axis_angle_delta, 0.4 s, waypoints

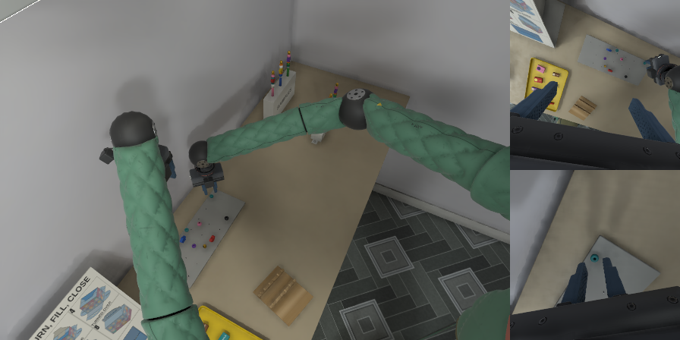R 919 -406 52, 0 0 -100, -81 -59 0, 25. L 889 -149 421, 0 0 -100, 0 -100 0, 110. Base. Camera 501 207 1123, 22 -56 -80, -94 -33 -2

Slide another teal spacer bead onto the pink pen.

right position: 0.0 0.1 -3.1; rotation: 0.48 0.27 0.83 0.3
left position: -0.1 -0.1 0.1
base: 0.0 0.0 0.1
